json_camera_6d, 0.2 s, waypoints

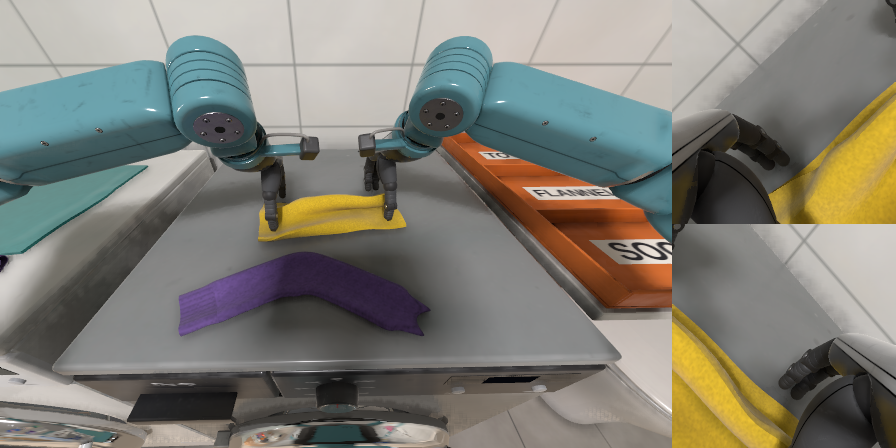R 82 -53 432, 0 76 64, -19 -63 75, 84, tips 16 -7 123, 21 92 125, 4 92 125. L -109 -35 412, 0 77 64, 10 64 -76, 87, tips 15 7 123, 21 -91 125, 4 -99 124. Base. Head 0 40. Camera 259, 0 -76 -65
{"right": {"position": [0.082, -0.053, 0.432], "rotation": [-0.982, 0.123, -0.144, -0.189, -0.633, 0.751], "gripper": 0.084, "thumb": [0.016, -0.007, 0.123], "index": [0.021, 0.092, 0.125], "middle": [0.004, 0.092, 0.125]}, "left": {"position": [-0.109, -0.035, 0.412], "rotation": [0.995, -0.065, 0.082, 0.104, 0.641, -0.761], "gripper": 0.087, "thumb": [0.015, 0.007, 0.123], "index": [0.021, -0.091, 0.125], "middle": [0.004, -0.099, 0.124]}, "base": [0.000, 0.000, 0.000], "head": [0.000, 0.701]}

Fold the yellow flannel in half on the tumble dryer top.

{"right": {"position": [0.082, -0.051, 0.433], "rotation": [-0.982, 0.120, -0.143, -0.187, -0.634, 0.750], "gripper": 0.080, "thumb": [0.016, -0.004, 0.123], "index": [0.021, 0.090, 0.126], "middle": [0.004, 0.090, 0.125]}, "left": {"position": [-0.109, -0.034, 0.413], "rotation": [0.995, -0.065, 0.082, 0.104, 0.642, -0.760], "gripper": 0.082, "thumb": [0.016, 0.006, 0.123], "index": [0.021, -0.090, 0.126], "middle": [0.004, -0.090, 0.125]}, "base": [0.000, 0.000, 0.000], "head": [0.002, 0.701]}
